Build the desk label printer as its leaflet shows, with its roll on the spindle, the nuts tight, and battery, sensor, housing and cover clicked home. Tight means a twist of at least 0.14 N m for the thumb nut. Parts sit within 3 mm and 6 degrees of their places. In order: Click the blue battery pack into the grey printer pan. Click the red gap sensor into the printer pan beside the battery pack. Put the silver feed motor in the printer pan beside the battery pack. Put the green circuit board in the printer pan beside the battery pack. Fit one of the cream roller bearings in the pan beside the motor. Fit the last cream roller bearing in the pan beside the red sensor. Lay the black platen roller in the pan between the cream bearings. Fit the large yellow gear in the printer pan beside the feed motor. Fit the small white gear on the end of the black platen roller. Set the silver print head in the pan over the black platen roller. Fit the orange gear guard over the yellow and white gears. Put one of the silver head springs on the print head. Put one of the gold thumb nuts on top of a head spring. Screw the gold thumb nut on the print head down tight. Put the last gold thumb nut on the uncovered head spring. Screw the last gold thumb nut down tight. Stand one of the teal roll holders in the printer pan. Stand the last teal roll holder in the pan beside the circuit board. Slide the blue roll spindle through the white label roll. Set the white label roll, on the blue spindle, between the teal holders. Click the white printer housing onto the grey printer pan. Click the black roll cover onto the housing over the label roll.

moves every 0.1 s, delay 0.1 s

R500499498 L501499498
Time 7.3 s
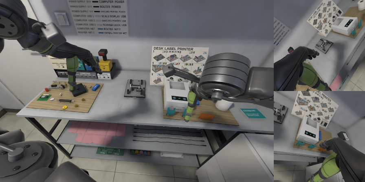C541 R549576318500600500548500588096t515488623i521606624m504606625r487607622l472604602e606538262 L459555330500600499452499412096t515512623i521394624m504394625r487393622l472396602e384545291 E529541

hold
R499500498500500502500
R497502496499501505500 L500498499
R494504494497501509500e503501497
R490506492496502513500e505501495
R487506490495503516500e506503495
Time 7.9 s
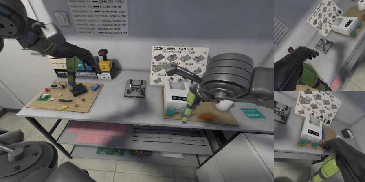C541 R546577316490599497549507587096t515488623i521606624m504606625r487607622l472604602e607539261 L459555330500600499452499412096t515512623i521394624m504394625r487393622l472396602e384545291 E529541

R484506488494504519500e507505494
R482504485492506523500e508505492
R479502483491507526500e510507490
R477497482489509529500e511509489
R475492481486512532500e511508488
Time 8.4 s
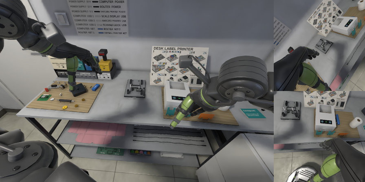C541 R534580308450585487548540578096t515488623i521606624m504606625r487607622l472604602e612542257 L459555330500600499452499412096t515512623i521394624m504394625r487393622l472396602e384545291 E529541

R474485482484514535500e512509486
R476478483482516537500e513511484
R479470486479518539500e514512482
R484462490476521541500e514511480
R492456496473522542500e513511479
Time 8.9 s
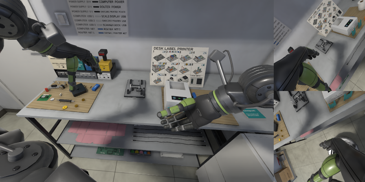C541 R519566300404528490521588543096t515488623i521606624m504606625r487607622l472604602e619547249 L459556330500600499452499412096t515512623i521394624m504394625r487393622l472396602e384545291 E529541

R501451503470523543500e513509477
R511449509468524544500e512512477
R522450515465525545500e512511474
R533455520463525546500e511510473
R544463524462524547500e510511475
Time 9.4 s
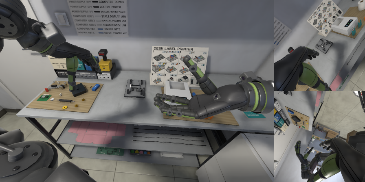C541 R524537307420458542450586491096t515488623i521606624m504606625r487607622l472604602e626552236 L459555330500600499452499412096t515512623i521394624m504394625r487393622l472396602e384545291 E529541

R553472526462523547500e508511474
R560483526462522548500e508509473
R565495523462522548500e506509472
R568507519462522547500
R569515514464522548500
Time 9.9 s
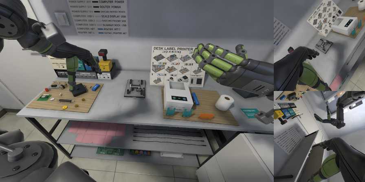C541 R558528324490470595400501490096t515488623i521606624m504606625r487607622l472604602e630556221 L458556330500600499452499412096t515512623i521394624m504394625r487393622l472396602e383545291 E529541

R568523507467522547500
R564529500469522546500 L501499499
R557534492470522545500
R550537486472521542500
R542538481475521539500
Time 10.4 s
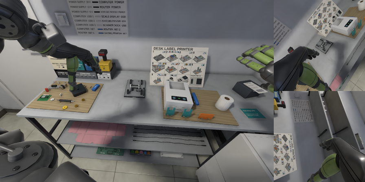C541 R594546325525542587441435548096t515488623i521606624m504606625r487607622l472604602e631558207 L459556330500600499452499412096t515512623i521394624m504394625r487393622l472396602e383545291 E529541

R534537477477520536500e499503479
R527535474479519533500e498503482
R521531473481518529500
R515527474483516525500
R510524475485514521500
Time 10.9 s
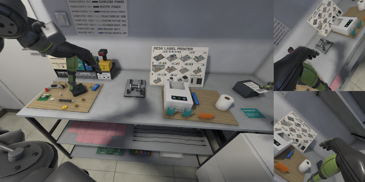C541 R609567311508584554506446584096t515488623i521606624m504606625r487607622l472604602e630558195 L459555330500600499452499412096t515512623i521394624m504394625r487393622l472396602e384545292 E529541

R507520477487513518500
R505515480489511515500
R503512484491508512500
R502508488494506508500
R501504493496504505500
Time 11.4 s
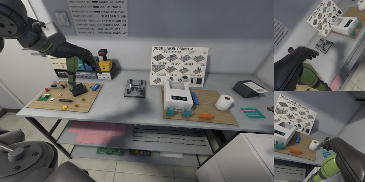C541 R611577299490593535537471588096t515488623i521606624m504606625r487607622l472604602e629557189 L459555330500600499452499412096t515512623i521394624m504394625r487393622l472396602e384545292 E529541

R500502497
hold
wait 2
E489501
E464504
E433507
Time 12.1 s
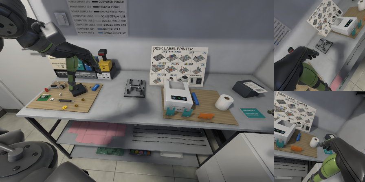C541 R611578298488594533540474588096t515488623i521606624m504606625r487607622l472604602e629557189 L458555330500600499452499412096t515512623i521394624m504394625r487393622l472396602e383545292 E529541

E409509
E405510
E423508
hold
hold
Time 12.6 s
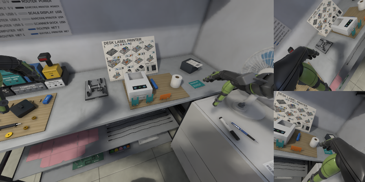C543 R573577338476594525500474597096t515488623i521606624m504606625r487607622l472604602e634556246 L420554304500600499493499400096t515512623i521394624m504394625r487393622l472396602e368544238 E504543

hold
hold
hold
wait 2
R501496500 L501499502500498500500e499502507
R501494500 L502498504500496500500e499505518
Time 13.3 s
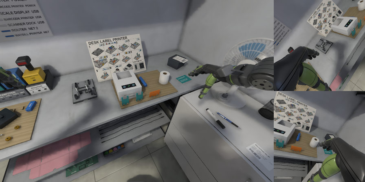C544 R565577343474594523493474596096t515488623i521606624m504606625r487607622l472604602e633556255 L415554298500600499500499400096t515512623i521394624m504394625r487393622l472396602e368544228 E500544

L502499503500497500500e498511522
Le498512518
L500499500
hold
hold
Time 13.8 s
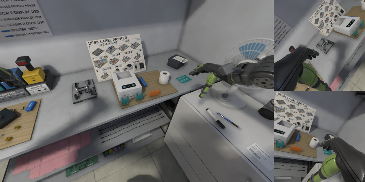C544 R565576343474594523493474596096t515488623i521606624m504606625r487607622l472604602e633556255 L416554299500600499504499400096t515512623i521394624m504394625r487393622l472396602e367549236 E500544

hold
hold
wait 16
Rt500503501i500497501m500496500r500496500l500498501 L501499500t500497501i500503501m500504500r500504500l500502501e500503507
R506498501t500511501i500488501m500488500r500488500l500491505 L504498506500495501500t500489501i500512501m500512500r500512500l500509505
R512497503t500512501m500488500r500488500 L507496514500490501500t500488501m500512500r500512500l500508504
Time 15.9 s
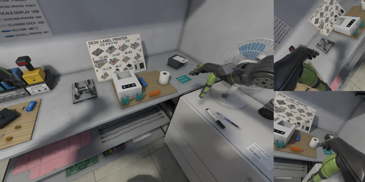C544 R565576343474594523493474596096t515488623i521605624m504606625r487606622l472604603e633556255 L416554299500600499504499400096t515512623i521395624m504395625r487394622l472396603e367549238 E500544

R521500506t500513500i500488500m500488500r500488500l501493503 L511495525500485500500t500487500i500512500m500512500r500512500l501507503
R529504507t500511500i500489500m500488500r500488500l501489503e503499492 L514493528500482500500t500489500i500511500m500512500r500512500l501511503e502431481
R533512506500499500500t500512500i500488500m500488500r500488500l500488502 L517491530500482500500i500504500m500503500r500507500l500505502e505418476
R534521505t500514500i500489500m500488500r500488500l499488501 L518492538501476499500t500497500i500501500m500502500r500502500
R529530505t500512500i500489500m500488500r500488500 L519490551501469498500t500489500i500504500m500503500r500502500l499499499
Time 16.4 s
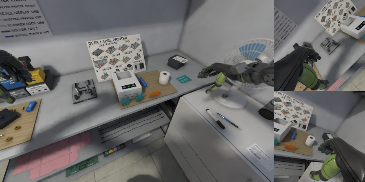C544 R577578346474594523492474596062t515508624i521585626m504585625r488585622l473586610e634556249 L422551308498600500520500402065t515493625i521414626m504413625r488413622l473414610e371546257 E500544

R522537505t500510500i500488500m500488500r500488500l500492499 L519487562501463499500t501473496i500514499m500509499e536412522
R515538504t500508500i500494500m500495500r500495500l500497500 L519488568501461500500t500498500i500501500m500501500e545417531
R510533502t500502500i500495500m500495500r500495500l500496500 L519490566502463502500t500508500i500498500m500499500
R506525501501500499500t500503500r500498500l500496500 L520499555503472502500i500494500m500498500
R502516499t500506499i500495499m500497499 L521511544501480501500
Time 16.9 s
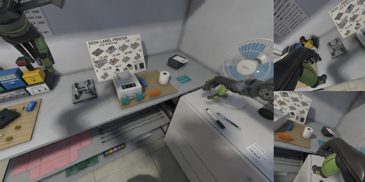C544 R588597349474594523492474596034t515522625i521571626m504572625r488572622l472576609e635557245 L432548334500600499561499421052t515483624i521417626m504415625r488415622l472413609e387515270 E500544

R499506498t500502500i500499500m500499500l500498500 L518520538501483500500t500503500
R499500498500500500500 L516527535501483500500e536501534
L515534532501484500500e533507532
L515540529501486500500e530514531
L512544525501488500500e526519528
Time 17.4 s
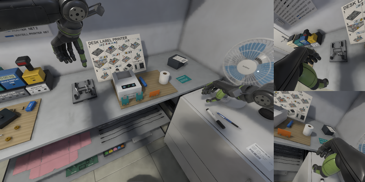C544 R589601349474594524492473596030t515524624i521569626m504569625r488570622l472572609e634557244 L442559355499600499584500446060t515491624i521416625m504416625r488415622l472413609e407513290 E500544

L509547520500489500500e522522524
L507548516500490499500e520524522
L505549513501491499500e518525520
L504550510501492500500e516526517
L504551508501493500500
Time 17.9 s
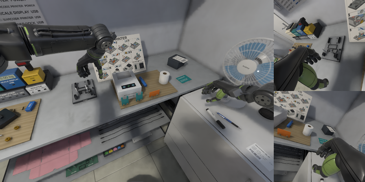C544 R589601349474594524492473596030t515524624i521569626m504569625r488570622l472572609e634557244 L448586367500600499594500465060t515491624i521416625m504416625r488415622l472413609e419525303 E500544

L504551508501494500500
L502550507500494500500
L501544505500495500500
L501536503500496500500
L501525501
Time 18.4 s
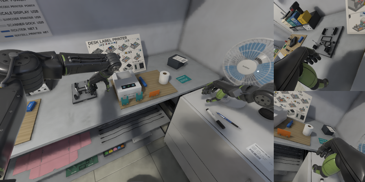C544 R589601349474594524492473596030t515524624i521569626m504569625r488570622l472572609e634557244 L450613371499600499597501476060t515491624i521416625m504416625r488415622l472413609e427542310 E500544

L500515500501499500500
L499507499
hold
L499499499
hold
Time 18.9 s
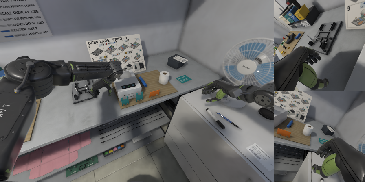C544 R589601349474594524492473596030t515524624i521569626m504569625r488570622l472572609e634557244 L450622372499600500598501479060t515491624i521416625m504416625r488415622l472413609e429547311 E500544

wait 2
L499498499
R498498499
L498498498
R498498499
L499498499
hold
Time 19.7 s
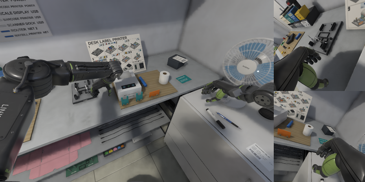C544 R588601349474594524492473596030t515524624i521569626m504569625r488570622l472572609e634557244 L450621372499600500598501479060t515491624i521416625m504416625r488415622l472413609e428547311 E500544

B501502502
B505509510
B511520522
B517531535
B522541546
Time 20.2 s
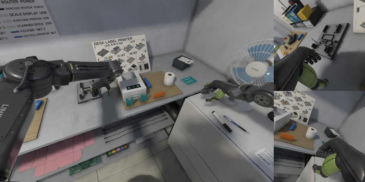C543 R587601350473593524492473596030t515524624i521569626m504569625r488570622l472572609e634558243 L449621372498600500598502479060t515491624i521416625m504416625r488415622l472413609e429547313 E500544

B525548555
B527553560
B528555561
B527554559
B525549556
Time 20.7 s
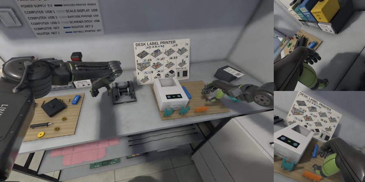C544 R588601349474594523492474596030t515524624i521569626m504569625r488570622l472572609e634557244 L449622371499600500598501479060t515491624i521416625m504416625r488415622l472413609e428547311 E500544

B522543549
L502498498500500500500 B518534539
L502498498 B513523527
B507512514
hold
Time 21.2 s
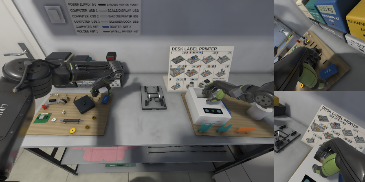C544 R589601348475594523491474596030t515524624i521569626m504569625r488570622l472572609e637557241 L451622371500600500598500479060t515491624i521416625m504416625r488415622l472413609e431546310 E500544

hold
hold
hold
R496498501
hold
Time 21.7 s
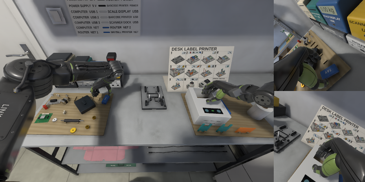C544 R588601349474594524492473596030t515524624i521569626m504569625r488570622l472572609e634557244 L450621372499600500598501479060t515491624i521416625m504416625r488415622l472413609e428547312 E500544

hold
hold
hold
L499499499
Lt500501500i500499500
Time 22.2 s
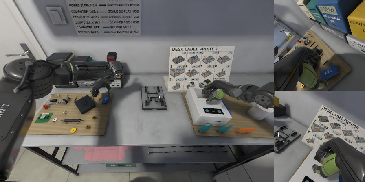C544 R588601349474594524492473596030t515524624i521569626m504569625r488570622l472572609e634557244 L450621372499600500598501479060t515491624i521416625m504416625r488415622l472413609e429547312 E500544

Lt500506501i501493501m500496501r500508498l500503501
Lt500513500i501489501m501489501r501530486l503520499
Lt500518499i502483499m502482500r502541466l506544483
Lt500515498i502488499m502483500r502534454l506543462
Lt500509498i502491498m501489499r502516463l506525454
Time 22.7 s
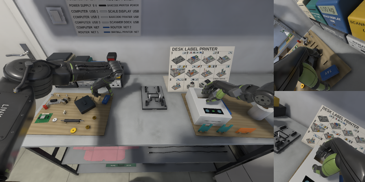C544 R588601349474594524492473596030t515524624i521569626m504569625r488570622l472572609e634557244 L450621372499600500598501479084t515503625i522404626m505405626r488445607l473437607e429547311 E500544

Li501496499l502505469
Ll500500486
Lr500500498
Lt500486501i500508500m500509500r500499496l500500498
L500501499t500483501i500512500m500513500
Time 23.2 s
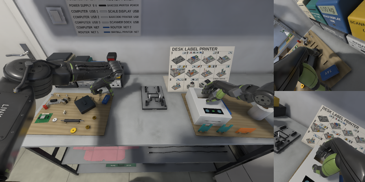C544 R588601349474594524492473596030t515524624i521569626m504569625r488570622l472572609e634557244 L450621372499600500598501479096t515512623i524396625m506394625r490461569l479462561e429547311 E500544

L501504499t500484501i500512500m500513500
L502507499t500486500i500511500m500512500
L502509499t500487500i500513500m500512500
L501512499t500493500i500512500m500512500
L501514499500501500500t500496500i500505500m500510500
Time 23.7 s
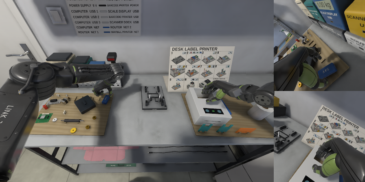C544 R588601349474594524492473596030t515524624i521569626m504569625r488570622l472572609e634557244 L451625372499600500598501479055t515487624i524417625m506415625r490460566l479461560e430549312 E500544

L501515499t500498500i500504500m500505500
L500515499t500499500i500501500m501500500
L499511499t501489499i499507499m500504499r500500498l500500498
L499506499t500499500i500501500m500501500r500500499l500500499
Lt500488498i500507499m500508499r500500498l500500499
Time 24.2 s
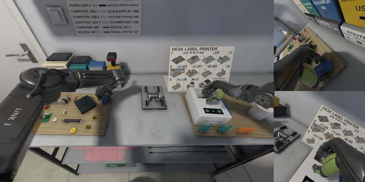C544 R588601349474594524492473596030t515524624i521569626m504569625r488570622l472572609e634557244 L452633372499600499597501478041t516480624i523425625m506423625r490460565l479461559e432554312 E500544

Lt499504501i501498501m500499501r500500501l500500501
Lt500498501i500504501m500504501
Lt500499501i500504501m500504501
Li500506500m500505500
Lt500495500i500507500m500506500
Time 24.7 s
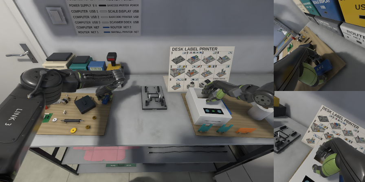C544 R588601349474594524492473596030t515524624i521569626m504569625r488570622l472572609e634557244 L452633372499600500597501478035t515478625i524428626m506428626r490460566l479461559e432555312 E500544

Lt500495500i500507500m500506500
Li500507500
Lt500497499i500503499m500502499
Lt501483495i499509497m500507497r500499498l500500499
Lt503470489i498514495m499512494r500500497l501500497
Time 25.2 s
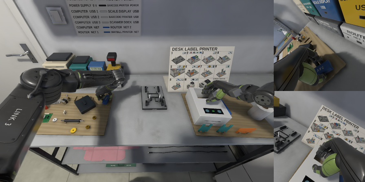C544 R588601349474594524492473596030t515524624i521569626m504569625r488570622l472572609e634557244 L452633372499600500598501478026t515475625i524435626m506434626r490460566l479461559e432554312 E500544

Lt504464485i497518493m499516492
Lt504466486m499516493r500500497l501499497
Lt504466486i497519493m500516493r500500497l501500497
hold
Lr500500497l500500498
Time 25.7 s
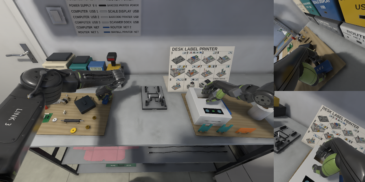C544 R588601349474594524492473596030t515524624i521569626m504569625r488570622l472572609e634557244 L452633372499600500597501478023t515473624i524435625m507434625r491460561l479461555e432555312 E500544

hold
L499498499r500499497l500499498
L499495499
L500491499500501500500
L504486499500504500500r499499499l500499499
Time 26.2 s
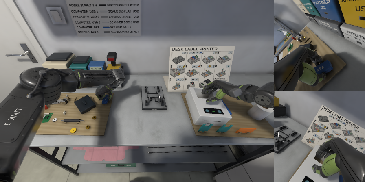C544 R588601349474594524492473596030t515524624i521569626m504569625r488570622l472572609e634557244 L452632372499600500597501478023t515473624i524435625m507434625r491459558l479460552e432554312 E500544

L509483500500507500500
L515482501501510500500e504486500
L521482501501514501500r500499499l500499499
L527485501501516501500
L532489502502517501500
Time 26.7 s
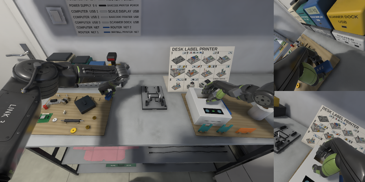C544 R588601349474594524492473596030t515524624i521569626m504569625r488570622l472572609e634557244 L460624373498600501591502460023t515473624i524435625m507434625r490458557l478459551e432548312 E500544

L535491503502518501500
L537492503502518500500t505465485r500499499e519494502
L540494503502518500500
L541496503502518501500
L542497503501518500500
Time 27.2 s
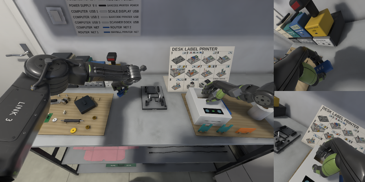C544 R588601349474594524492473596030t515524624i521569626m504569625r488570622l472572609e634557244 L479620375497600504575505434023t515472624i524435625m507434625r490457556l478458551e441545313 E500544

L542498503501518500500
L541499504502518500500e525504500
L541500503503518500500e522510500
L540500503503517500500e516518499
L538502503502517499500e514522500
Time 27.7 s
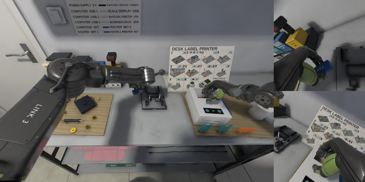C544 R588601349474594524492473596030t515524624i521569626m504569625r488570622l472572609e634557244 L505620378498600508545508411023t515472624i524435625m507434625r490457556l478458551e453548313 E500544

L535503503502518499500e512523498
L532504502502518499500e513523499
L528506502502517499500e509521497
L524508501502516499500e508520497
L518507501502513499500e507518497
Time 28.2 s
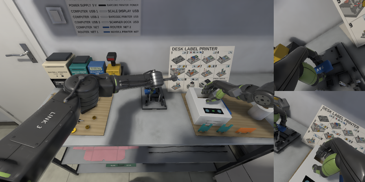C544 R588601349474594524492474596030t515524624i521569626m504569625r488570622l472572609e634557244 L522623379502599510516510402023t515472624i524435625m507434625r490457556l478458551e459560312 E500544

L512508501501509499500e505518496
L506506500501506499500e504514498
L502504499e504509499
L500501499
hold
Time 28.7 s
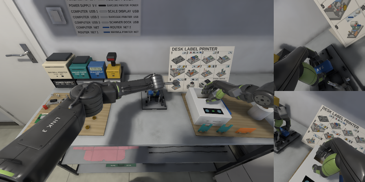C544 R588601349474594524492473596030t515524624i521569626m504569625r488570622l472572609e634557244 L529627380505599511500511401023t515472624i524435625m507434625r490457556l478458551e461567311 E500544

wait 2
L497500499
L495501499499498499500
L496502498e500509498
L497503498e501511498
L497503499e501507498
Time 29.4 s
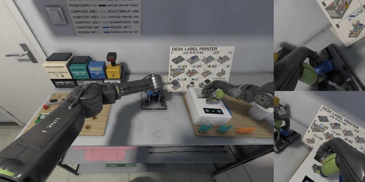C544 R588601349474594524492473596030t515524624i521569626m504569625r488570622l472572609e634557244 L528628380505599511502511401023t515472624i524435625m507434625r490457556l478458551e460569311 E500544

L497500499
L498499499500499501500
L499499499500500500500
hold
hold
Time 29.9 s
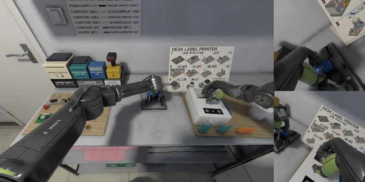C544 R588601349474594524492473596030t515524624i521569626m504569625r488570622l472572609e634557244 L527629380505599511503510401023t516473624i524435625m507434625r490457556l478458551e460571310 E500544

hold
hold
hold
L498496500500499501500t506465485m498516494
L498494500500499503500
L499494499500499506500
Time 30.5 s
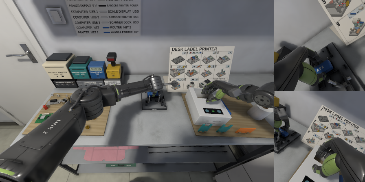C544 R588601349474594524492473596030t515524624i521569626m504569625r488570622l472572609e634557244 L527629380505599510503510401023t516473624i524435626m507434625r490457556l478458551e460571310 E500544

L500496498500499508500
L500497498500500506500
Lt503465485m500514494
hold
R498498499
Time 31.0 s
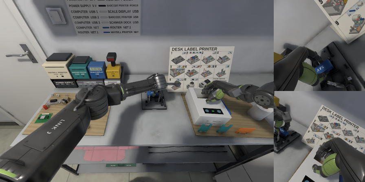C544 R588601349474594524492473596030t515524624i521569626m504569625r488570622l472572609e634557244 L527628380495599510503511401023t518473624i524435626m506435625r490457556l478458551e465569310 E500544

hold
L499499499500503501500t502465485
L498500499500506503500
L498501499500505502500
L499502499500503501500
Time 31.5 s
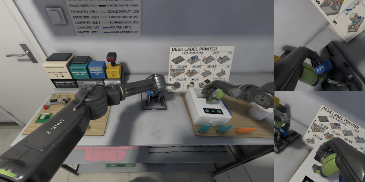C544 R588601349474594524492473596030t515524624i521569626m504569625r488570622l472572609e634557244 L527628380493599511497510401023t517473624i524435626m507435625r490457556l478458551e464569310 E500544

L500502499
L501501499
L501500498500500497500
L499500498500501495500
L497500498t502465485
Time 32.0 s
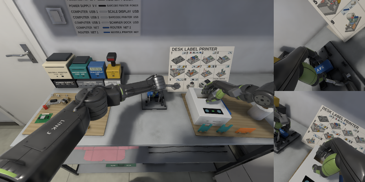C544 R588601349474594524492473596030t515524624i521569626m504569625r488570622l472572609e634557244 L528629380495599511495510401023t517473624i524435626m507435625r490457556l478458551e464570310 E500544

L496501498499500498500
L496501498495500499500
L496501499492500500500
L499498498502500500500
Lt500466486
